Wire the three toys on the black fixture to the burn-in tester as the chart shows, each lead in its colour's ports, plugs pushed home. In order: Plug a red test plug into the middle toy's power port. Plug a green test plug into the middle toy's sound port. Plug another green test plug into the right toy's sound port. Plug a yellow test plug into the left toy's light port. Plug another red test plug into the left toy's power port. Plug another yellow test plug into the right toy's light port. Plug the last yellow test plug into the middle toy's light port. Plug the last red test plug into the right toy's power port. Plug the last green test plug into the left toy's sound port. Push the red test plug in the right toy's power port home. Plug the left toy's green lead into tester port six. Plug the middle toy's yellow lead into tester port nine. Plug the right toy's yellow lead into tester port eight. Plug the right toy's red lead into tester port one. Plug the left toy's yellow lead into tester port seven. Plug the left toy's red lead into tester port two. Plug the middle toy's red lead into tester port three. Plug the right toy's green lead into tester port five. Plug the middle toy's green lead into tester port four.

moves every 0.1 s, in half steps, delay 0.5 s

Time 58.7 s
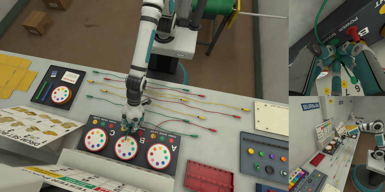C567 R473685285483581444479442421017t500484647i515495647m510513647r489513646l485495647e506583402

Rm486498495
Rm486497495
hold
hold
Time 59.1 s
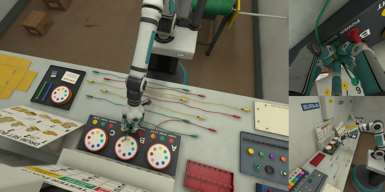C567 R473686285483581444479441422018t500484647i515495647m510514647r489514647l485495647e506584401

R494504500m485496494r514496494
R494498500
R494492500
R495488498
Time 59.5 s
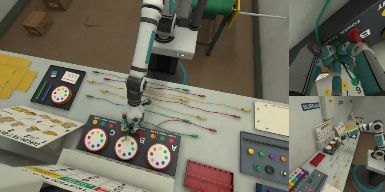C567 R473687285483581444479441422018t500484647i515495647m511514647r490514647l485495647e505584401

Rr515496494
hold
R494504500m485496494
hold
